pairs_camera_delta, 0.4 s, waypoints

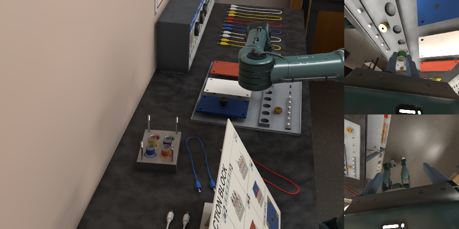R 771 -371 1702, -2 85 52, 94 -17 31, 110. L 314 -119 1704, 25 62 74, -76 -35 55, 24. Base. Camera 889, 2 -85 -52

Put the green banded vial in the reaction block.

R: position x=+0 y=+0 z=+0 | L: position x=-122 y=+0 z=-102 rotation rx=-0.1 ry=-14.1 rz=-8.7 grip=-5 | base forward=+0 left=+0 turn_left=+0.0
